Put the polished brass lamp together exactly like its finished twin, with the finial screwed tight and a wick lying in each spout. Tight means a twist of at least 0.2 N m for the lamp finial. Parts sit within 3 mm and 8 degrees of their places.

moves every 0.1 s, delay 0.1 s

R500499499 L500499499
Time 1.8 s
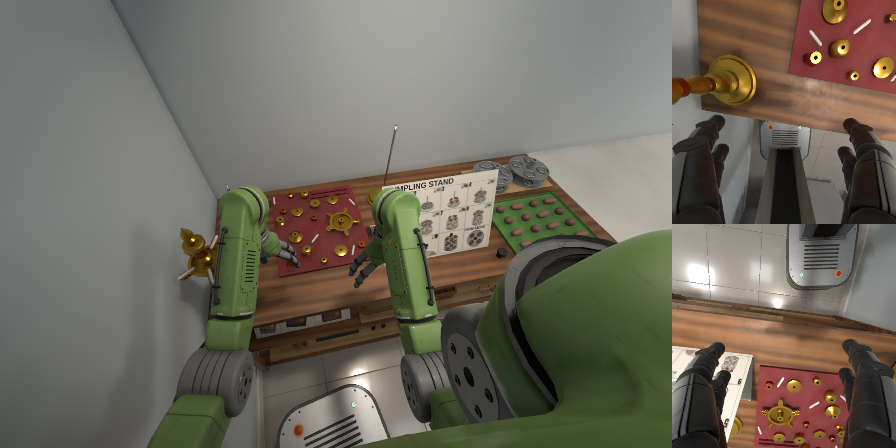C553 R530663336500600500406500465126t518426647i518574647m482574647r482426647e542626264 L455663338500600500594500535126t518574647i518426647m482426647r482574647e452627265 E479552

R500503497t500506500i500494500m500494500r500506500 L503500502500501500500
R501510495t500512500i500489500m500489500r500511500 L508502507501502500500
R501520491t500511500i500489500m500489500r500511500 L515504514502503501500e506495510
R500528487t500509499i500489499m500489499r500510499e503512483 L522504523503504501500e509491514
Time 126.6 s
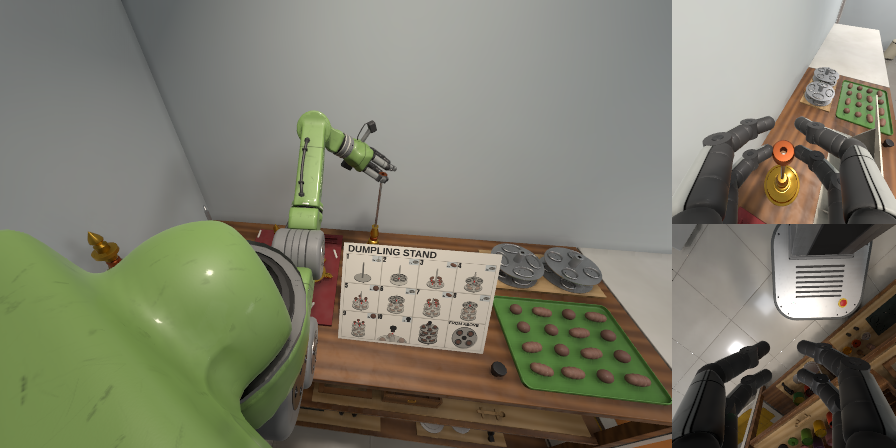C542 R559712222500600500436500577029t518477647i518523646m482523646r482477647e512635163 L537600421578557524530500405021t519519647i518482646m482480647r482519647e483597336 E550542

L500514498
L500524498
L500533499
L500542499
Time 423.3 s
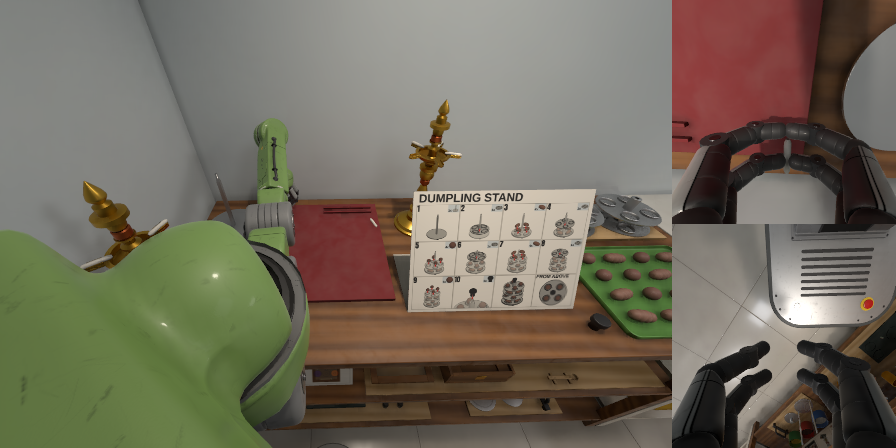C542 R560711221500600500436500577029t518477647i518523646m482523646r482477647e512634163 L458638428500600502400500495000t518507630i518495630m482495630r482513630e467593353 E550542

L551472486
Re501501500 L550474486499499500500e525480490
Re501502500 L545477487498498500500e522472491
Re500502500 L538481489497498499500e518473494
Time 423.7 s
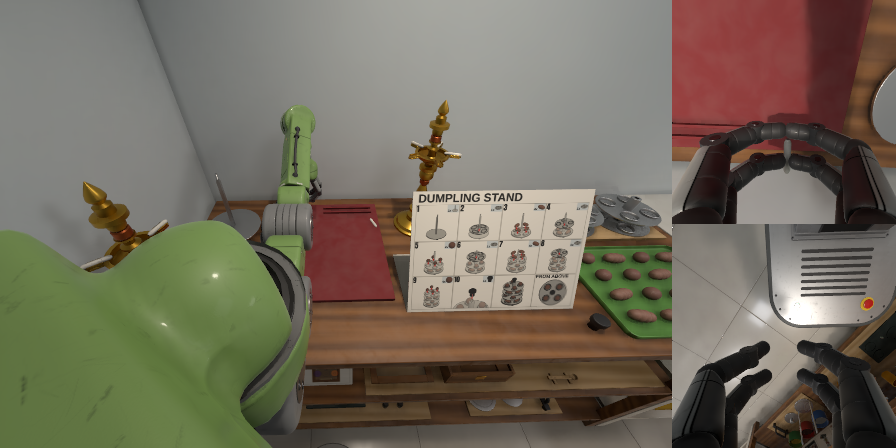C542 R560711221500600500436500577029t518477647i518523646m482523646r482477647e511635163 L478628423499600502400499496000t518507630i518495630m482495630r482513630e477591349 E550542

L528486493
L518490496
L509494497
hold
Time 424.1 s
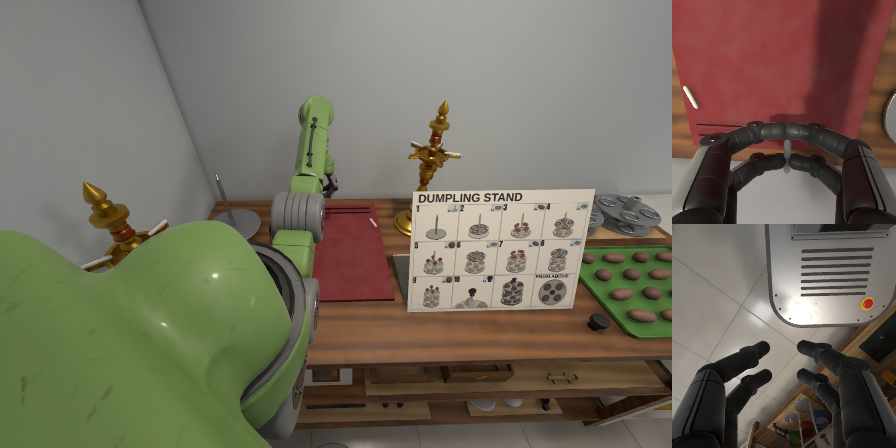C542 R560711221500600500436500577029t518477647i518523646m482523646r482477647e511635163 L489623421500600500400500494000t518507630i518495630m482495630r482513630e483583347 E550542

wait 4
L500499499
hold
hold
R500499499 L500499499
R500497499e501496499
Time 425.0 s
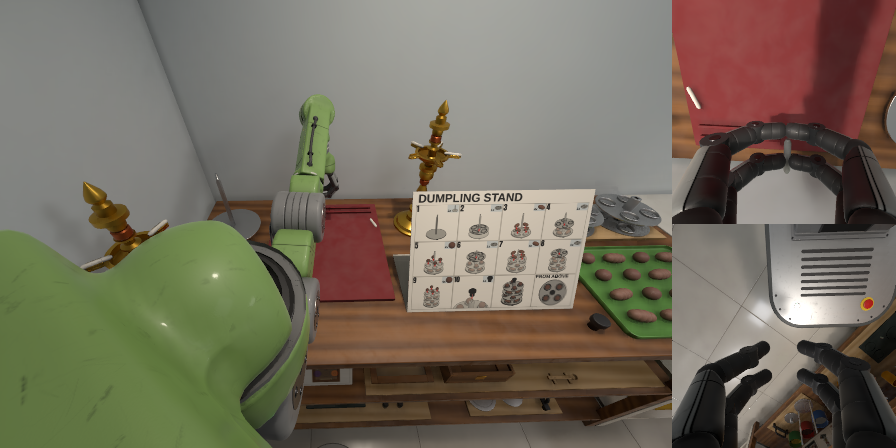C542 R560711221500600500436500577029t518477647i518523646m482523646r482477647e511635163 L489623421500600500400500494000t518507630i518495630m482495630r482513630e484582347 E550542

R500495499e501493499
R500492499e501490500 L499499499
R500489499e500489500
R500486499e500485500 Le501499500
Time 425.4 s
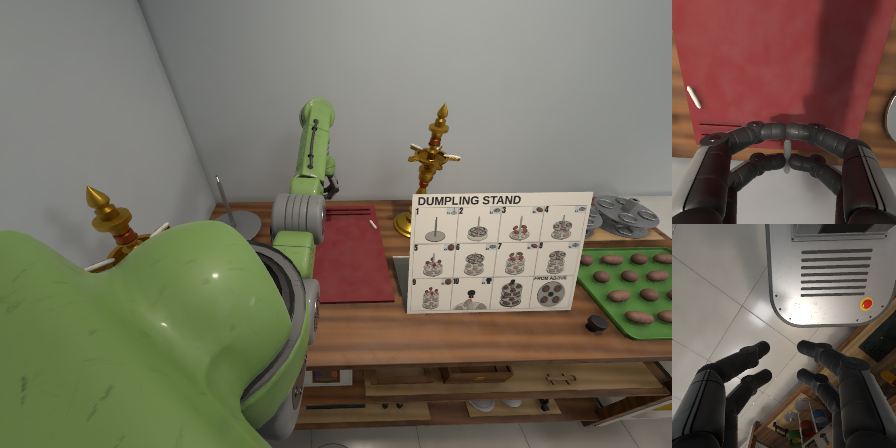C542 R560711221500600500436500577029t518477647i518523646m482523646r482477647e511635163 L489625421500600500400500494000t518507630i518495630m482495630r482513630e483584347 E550542

R500485500e500484500 L500500499e501498499
R500483500e501482500 Le500496498
R500481499e501480500 Le500496498
R500479499e500478500 Le500495498
